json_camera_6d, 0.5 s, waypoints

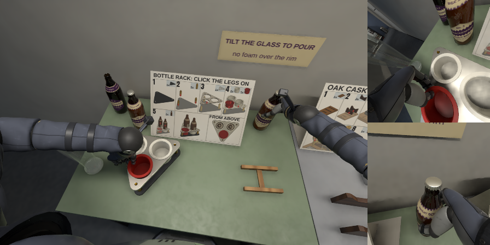R 375 -55 803, -41 22 88, 62 -64 45, 60, tips 15 11 124, 21 85 125, 4 86 125, -13 82 122, -27 81 109. L -200 147 684, 16 69 71, 86 25 -44, 0, tips 15 -38 123, 24 -52 125, 6 -51 125, -11 -43 56, -22 -42 51. Base. Head 9 54. Camera 1599, 0 -58 -81
{"right": {"position": [0.375, -0.055, 0.803], "rotation": [-0.665, -0.737, -0.122, 0.625, -0.638, 0.450], "gripper": 0.060, "thumb": [0.015, 0.011, 0.124], "index": [0.021, 0.085, 0.125], "middle": [0.004, 0.086, 0.125], "ring": [-0.013, 0.082, 0.122], "little": [-0.027, 0.081, 0.109]}, "left": {"position": [-0.200, 0.147, 0.684], "rotation": [0.479, -0.679, 0.556, 0.863, 0.249, -0.439], "gripper": 0.000, "thumb": [0.015, -0.038, 0.123], "index": [0.024, -0.052, 0.125], "middle": [0.006, -0.051, 0.125], "ring": [-0.011, -0.043, 0.056], "little": [-0.022, -0.042, 0.051]}, "base": [0.000, 0.000, 0.000], "head": [0.154, 0.950]}

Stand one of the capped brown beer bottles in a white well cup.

{"right": {"position": [0.375, -0.055, 0.803], "rotation": [-0.664, -0.739, -0.118, 0.625, -0.635, 0.454], "gripper": 0.046, "thumb": [0.017, 0.042, 0.117], "index": [0.020, 0.066, 0.123], "middle": [0.004, 0.075, 0.123], "ring": [-0.012, 0.078, 0.122], "little": [-0.027, 0.081, 0.109]}, "left": {"position": [-0.200, 0.152, 0.690], "rotation": [0.479, -0.680, 0.555, 0.863, 0.249, -0.440], "gripper": 0.000, "thumb": [0.016, -0.053, 0.118], "index": [0.022, -0.046, 0.122], "middle": [0.005, -0.043, 0.122], "ring": [-0.010, -0.042, 0.056], "little": [-0.021, -0.041, 0.052]}, "base": [0.000, 0.000, 0.000], "head": [0.154, 0.950]}
